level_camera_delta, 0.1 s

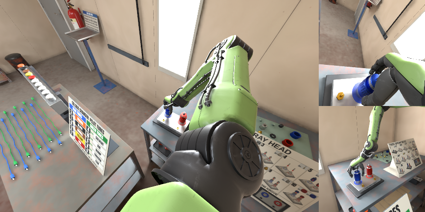R 60 649 518, 0 100 -1, -32 0 95, 57, tips 15 11 125, 24 83 126, 6 83 126, -10 40 66. Base. Head -52 50. Camera 1587, 0 77 64, 100 0 0

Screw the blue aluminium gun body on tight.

R501500499500484499499t499500500i500500500m500500500r500500500 B500500500
